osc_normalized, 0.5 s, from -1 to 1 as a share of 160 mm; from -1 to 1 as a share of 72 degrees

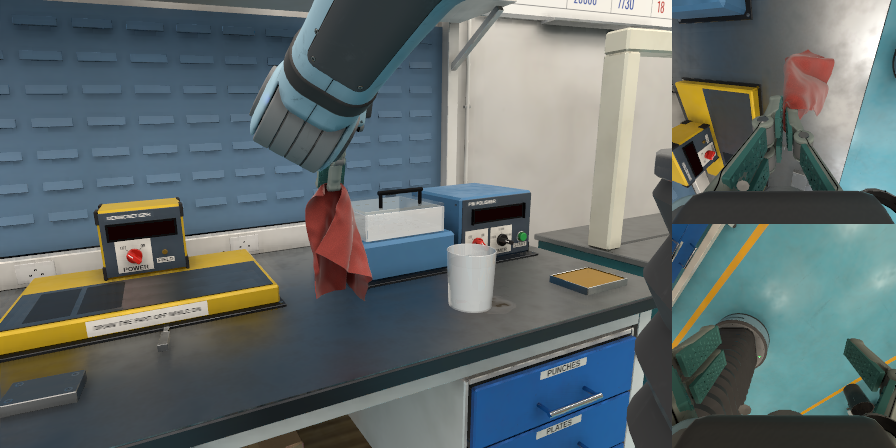R 522 -387 270, 0 0 -100, 0 -100 0, 120. L 451 492 266, 22 22 -95, -67 -67 -31, 2. Camera -171 233 339, 90 37 -21, 37 -93 -4

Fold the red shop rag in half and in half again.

[0.000, 0.000, 0.000, 0.000, 0.000, 0.000, -1.00, 0.000, 0.000, 0.000, 0.000, 0.000, 0.000, 1.00]
